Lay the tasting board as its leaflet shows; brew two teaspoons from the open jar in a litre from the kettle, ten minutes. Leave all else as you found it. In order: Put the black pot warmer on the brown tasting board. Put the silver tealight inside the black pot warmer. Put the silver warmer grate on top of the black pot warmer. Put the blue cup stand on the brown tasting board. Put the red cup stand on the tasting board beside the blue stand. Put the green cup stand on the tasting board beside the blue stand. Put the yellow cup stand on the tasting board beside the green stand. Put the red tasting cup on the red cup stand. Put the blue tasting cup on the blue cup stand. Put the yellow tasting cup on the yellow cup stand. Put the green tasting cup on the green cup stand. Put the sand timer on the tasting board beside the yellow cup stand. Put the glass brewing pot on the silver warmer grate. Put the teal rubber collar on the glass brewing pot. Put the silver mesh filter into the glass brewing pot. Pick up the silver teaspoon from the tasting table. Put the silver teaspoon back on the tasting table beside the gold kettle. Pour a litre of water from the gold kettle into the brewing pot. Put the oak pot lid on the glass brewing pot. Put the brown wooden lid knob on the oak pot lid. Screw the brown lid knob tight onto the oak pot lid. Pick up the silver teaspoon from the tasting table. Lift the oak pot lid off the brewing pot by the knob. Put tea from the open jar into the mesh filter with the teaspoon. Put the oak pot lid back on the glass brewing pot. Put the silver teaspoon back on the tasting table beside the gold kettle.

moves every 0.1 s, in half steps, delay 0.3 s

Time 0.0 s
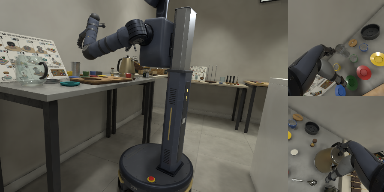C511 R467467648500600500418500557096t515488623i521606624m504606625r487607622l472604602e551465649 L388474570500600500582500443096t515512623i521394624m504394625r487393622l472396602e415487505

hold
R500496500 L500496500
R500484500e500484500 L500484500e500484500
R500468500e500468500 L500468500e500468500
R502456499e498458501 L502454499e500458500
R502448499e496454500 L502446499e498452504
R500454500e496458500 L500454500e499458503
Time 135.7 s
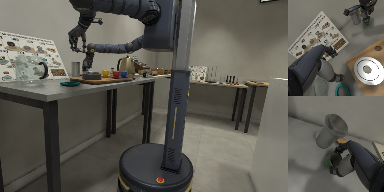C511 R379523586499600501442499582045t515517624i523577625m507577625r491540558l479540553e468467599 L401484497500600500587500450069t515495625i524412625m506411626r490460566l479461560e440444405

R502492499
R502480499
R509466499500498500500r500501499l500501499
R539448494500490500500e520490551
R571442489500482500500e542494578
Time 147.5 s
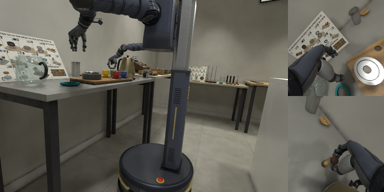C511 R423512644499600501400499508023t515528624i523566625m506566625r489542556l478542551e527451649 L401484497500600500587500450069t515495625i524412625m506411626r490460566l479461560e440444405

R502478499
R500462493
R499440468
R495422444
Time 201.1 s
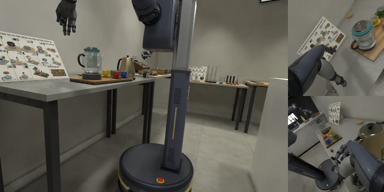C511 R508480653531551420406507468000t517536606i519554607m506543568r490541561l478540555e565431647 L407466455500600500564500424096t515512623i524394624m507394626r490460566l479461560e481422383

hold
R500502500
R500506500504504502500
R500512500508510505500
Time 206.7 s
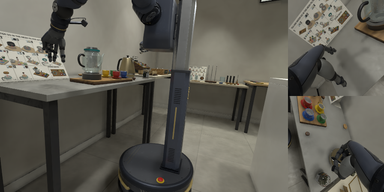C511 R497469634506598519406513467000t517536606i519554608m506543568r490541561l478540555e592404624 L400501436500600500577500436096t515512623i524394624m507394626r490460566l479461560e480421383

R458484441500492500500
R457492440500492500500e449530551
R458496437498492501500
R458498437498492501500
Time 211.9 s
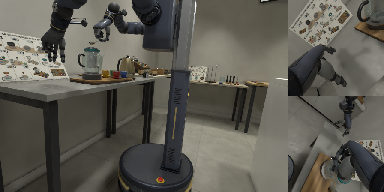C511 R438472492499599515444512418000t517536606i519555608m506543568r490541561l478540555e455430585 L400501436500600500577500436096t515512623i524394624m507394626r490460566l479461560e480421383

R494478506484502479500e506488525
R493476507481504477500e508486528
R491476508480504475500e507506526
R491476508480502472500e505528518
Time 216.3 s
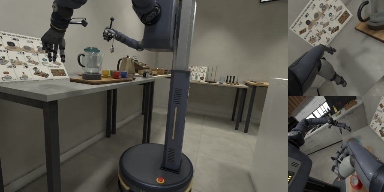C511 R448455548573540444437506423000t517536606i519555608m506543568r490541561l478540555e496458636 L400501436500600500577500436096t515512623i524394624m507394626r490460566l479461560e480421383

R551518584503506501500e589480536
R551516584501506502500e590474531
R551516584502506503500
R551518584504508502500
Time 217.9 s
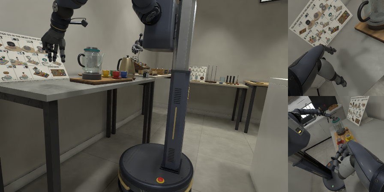C511 R491471620554550432420507441000t517536606i519555608m506543568r490541561l478540555e558433649 L400501436500600500577500436096t515512623i524394624m507394626r490460566l479461560e480421383

R549520582504508502500
R547524579504506502500
R543524572503504501500
R533522552500502500500
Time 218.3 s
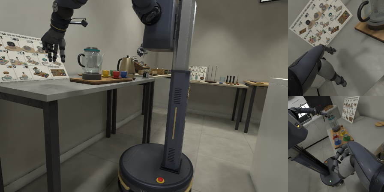C511 R502475639548553430416507447000t517536607i519554608m506543568r490541561l478540555e562428647 L400501436500600500577500436096t515512623i524394624m507394626r490460566l479461560e480421383

R519516530500502500500
R509510514
hold
hold
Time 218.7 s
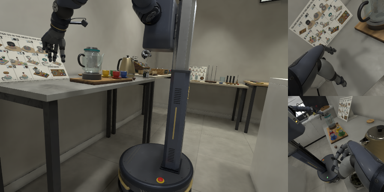C511 R511480654544554428413506451000t517536607i519554607m506543568r490541561l478540555e561431648 L400501436499600500577500436096t515512623i524394624m507394626r490460566l479461560e480421383

hold
R497502499506492494500
R497504499510484489500
R494504499510482489500
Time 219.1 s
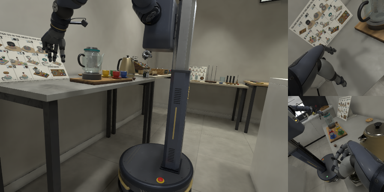C511 R513481656544554428413506451000t517536607i519554607m506543568r490541561l478540555e560432648 L400501436500600500577500436096t515512623i524394624m507394626r490460566l479461560e480421383

R496506498510482489500
R497518499507488493500
R500528500
R501534502503500501500
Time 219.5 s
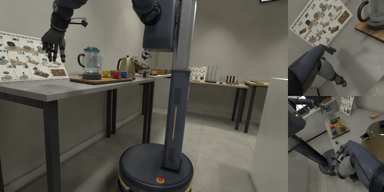C511 R512482656555555437419516443000t517536607i519553607m506543568r490541561l478540555e557435649 L400501436500600500577500436096t515512623i524394624m507394626r490460566l479461560e480421383

R501536502504500502500
R500538500505500504500
R500538500507500503500
R502540499508500505500
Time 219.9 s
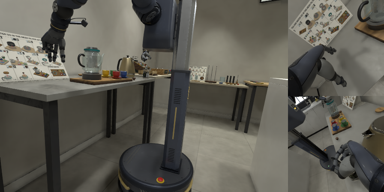C511 R512487656558556441422519440000t518536607i519553607m506543568r490541561l478540555e556437649 L400501436500600500577500436096t515512623i524394624m507394626r490460566l479461560e480421383

R501538497510500505500
R501530494513500506500
R505520492517500508500
R507512489521502511500
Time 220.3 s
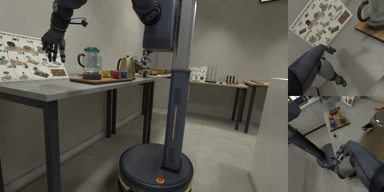C511 R512496656557560443421519441000t518536607i519553607m506543568r490541561l478540555e556439649 L400501436500600500577500436096t515512623i524394624m507394626r490460566l479461560e480421383

R508508486525502513500
R508504483526500512500e538442485
R509498480525500513500e537450484
R507496481524500511500e535448480
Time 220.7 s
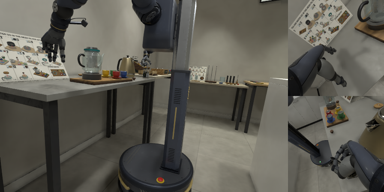C511 R513502654552571453420522445000t518536607i519553607m506543568r490541561l478540555e562429648 L400501436500600500577500436096t515512623i524394624m507394626r490460566l479461560e480421383

R508496483524500511500
R509492485521500511500
R508488486517500508500
R507488484514500508500
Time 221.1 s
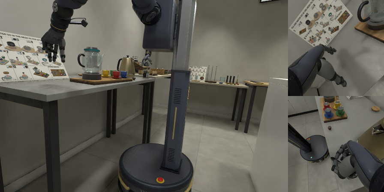C511 R515502651546583468418526449000t518536607i519553607m506543568r490541561l478540555e569418644 L400501436499600500577500436096t515512623i524394624m507394626r490460566l479461560e480421383

R508490483514502508500
R508498483518502510500
R508506483524500511500
R508510486526500512500
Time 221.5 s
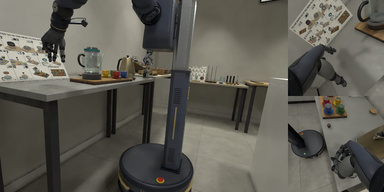C511 R516500648540589479416527452000t518537607i519553607m506543568r490541561l478540555e574409639 L400501436500600500577500436096t515512623i524394624m507394626r490460566l479461560e480421383

R506512487526500512500
R506512487525500513500
R505514490525500513500
R505514490526500512500
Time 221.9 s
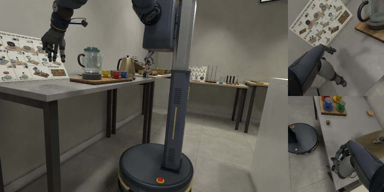C511 R518502645533594494414528457000t518537607i519553607m506543568r490541561l478540555e578404635 L400501436500600500577500436096t515512623i524394624m507394626r490460566l479461560e480421383

R505514490526500512500
R505508492524500511500
R503502493518500510500
R500500496513500509500
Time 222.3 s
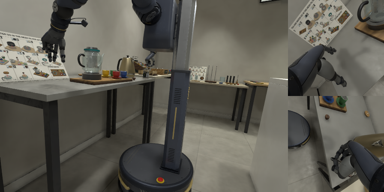C511 R518505644524596515411527463000t518537607i519553607m506543568r490541561l478540555e580396629 L400501436499600500577500436096t515512623i524394624m507394626r490460566l479461560e480421383

R501498497508498505500
hold
Rt500504498i500497499
hold
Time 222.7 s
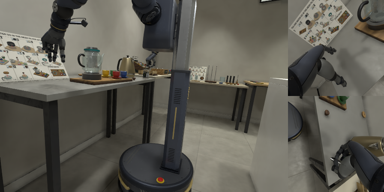C511 R519506643517595527409526466000t518537607i519553607m506543568r490541561l478540555e578391627 L400501436500600500577500436096t515512623i524394624m507394626r490460566l479461560e480421383

hold
hold
hold
hold
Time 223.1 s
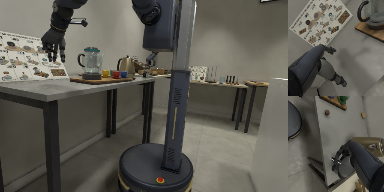C511 R519506643517595527410526466000t517537607i519553607m506543568r490541561l478540555e578391627 L400501436500600500577500436096t515512623i524394624m507394626r490460566l479461560e480421383

Rt501504498
Rm500500499r500500499l500500499
Rm500501498r500501498l500500498
hold
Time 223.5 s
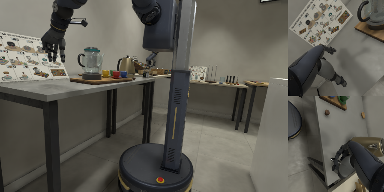C511 R519506643517595527410526466000t517537606i519553607m506543568r490541561l478540555e578391627 L400501436500600500577500436096t515512623i524394624m507394626r490460566l479461560e480421383

hold
Rm500500499r500500499
hold
hold
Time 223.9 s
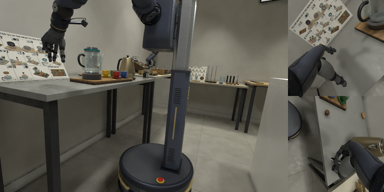C511 R519506643517595527410526466000t517538606i519553607m507544566r490542559l478540554e578391627 L400501436500600500577500436096t515512623i524394624m507394626r490460566l479461560e480421383

hold
hold
hold
hold
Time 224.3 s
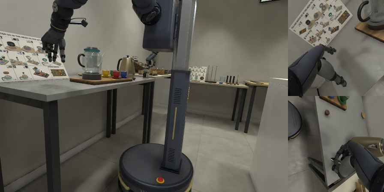C511 R519506643517595527410526466000t517538606i519553607m507544566r490542558l478540553e578391627 L400501436500600500577500436096t515512623i524394624m507394626r490460566l479461560e480421383

hold
hold
hold
hold
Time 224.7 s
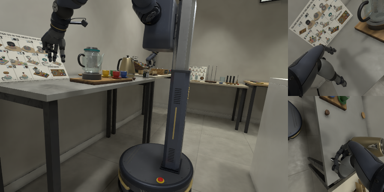C511 R519506643517595527410526466000t517538606i519553607m507544566r490542558l478540553e578391627 L400501436500600500577500436096t515512623i524394624m507394626r490460566l479461560e480421383

hold
hold
hold
Ri500498499l500501499e500500500
